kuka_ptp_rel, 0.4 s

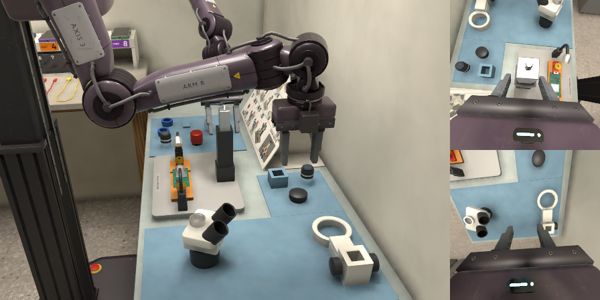R joints 11 4 2 94 16 -105 72, 501 -281 237, 0 0 -100, 100 0 0, 50. L joints 67 39 -115 98 -23 -1 -130, 386 17 160, 1 -59 -81, -100 -1 0, 60. Torso joints 887. Base. Camera 269 -968 655, 10 86 -49, 99 -12 -1

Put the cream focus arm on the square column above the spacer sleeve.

L: PTP_REL {A1 5.17, A2 8.93, A3 0.52, A4 8.60, A5 -4.49, A6 0.06, A7 1.55}
